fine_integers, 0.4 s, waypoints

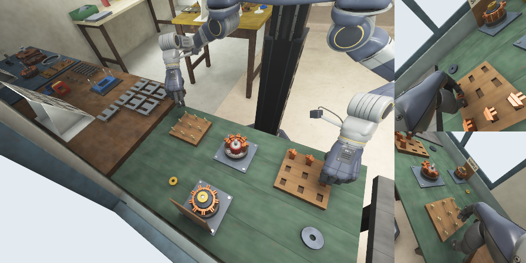R 345 -295 929, 0 0 -100, 87 50 0, 52, tips 15 14 124, 24 81 126, 6 80 125, -10 40 66, -21 39 59. L 418 292 858, 0 1 -100, -100 1 0, 0, tips 14 -38 124, 16 -57 125, 7 -44 67, -10 -40 59, -21 -40 54. Base. Camera 780 165 1441, -46 -45 -77, -53 83 -17
34530,-29533,92862,15730,27192,-9,5180,1503,1383,12405,2372,8077,12560,637,8050,12532,-956,3994,6592,-2148,3884,5907,41834,29204,85780,-22125,22275,91,0,1438,-3756,12406,1645,-5698,12519,664,-4395,6736,-973,-4016,5937,-2111,-3968,5433,0,0,0

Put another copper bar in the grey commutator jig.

34553,-29535,92851,15734,27197,5,5156,1510,1452,12406,2369,8072,12563,634,8054,12528,-961,3994,6578,-2099,3886,5849,41816,29189,86599,-22123,22273,91,18,1609,-5316,11830,1872,-4211,11925,665,-4398,6387,-969,-4174,5629,-2116,-4077,5199,-21,18,0
